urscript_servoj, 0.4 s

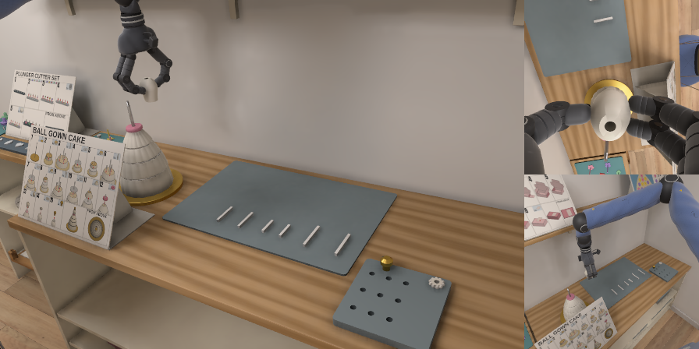R joints 115 31 -115 106 -72 17 -3, 755 -138 380, 1 0 -100, -97 24 -1, 40, tips 0 -34 159, 15 28 160, -15 28 160. Torso joints 905. Base. Camera -149 -1113 788, 72 49 -49, 52 -85 -10
servoj([2.0108, 0.5382, -2.0155, 1.8505, -1.2629, 0.2896, -0.0482])
rq_move(188)
set_thumb([0.000, -0.034, 0.159])
set_index([0.015, 0.028, 0.160])
set_middle([-0.015, 0.028, 0.160])
set_torso([0.905])
set_base([0.000, 0.000, 0.0000])

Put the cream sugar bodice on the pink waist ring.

servoj([1.9897, 0.3640, -1.9941, 1.7344, -1.2356, 0.3254, -0.2054])
rq_move(213)
set_thumb([0.000, -0.031, 0.157])
set_index([0.015, 0.025, 0.159])
set_middle([-0.015, 0.025, 0.159])
set_base([0.000, 0.000, 0.0003])
